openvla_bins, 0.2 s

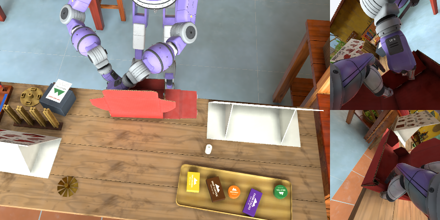R -243 -80 1559, -25 67 70, 93 37 -3, 14, tips 14 32 124, 14 75 125, 6 46 63, -10 43 55. L -219 -53 1476, -6 62 78, 100 4 5, 37, tips 14 -11 125, 15 -83 126, 6 -44 74, -10 -40 66. Base. Camera 2142, -2 -48 -88

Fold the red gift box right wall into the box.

128 128 128 128 128 128 0 128 128 128 128 128 128 128 128 128 128 128 128 129 129 131 128 128 128 100 128 128 128 128 128 128 128 128 128 128 128 128 128 128 128
